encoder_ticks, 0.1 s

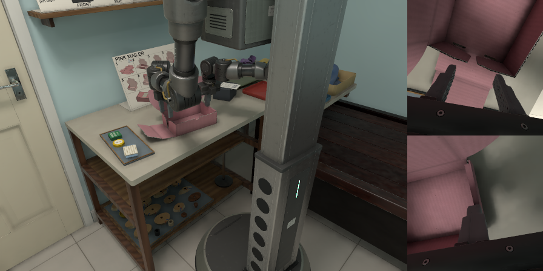R joints 9 -2 -34 84 24 -85 16, 458 -92 84, 17 -1 -99, -9 -100 0, 0. L joints 12 -6 -5 83 -37 -95 -45, 471 138 105, 3 -2 -100, -100 -5 -3, 60. Torso joints 946. Base. Camera -575 685 676, 69 -50 -52, -60 -80 -3
2151,2030,1661,3008,2316,1085,2225,0,2185,1985,1990,2995,1632,966,1542,60,946,0,0,2048

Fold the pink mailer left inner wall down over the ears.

2149,2024,1674,2986,2309,1105,2220,0,2156,1979,2032,3058,1693,966,1622,52,945,0,0,2048
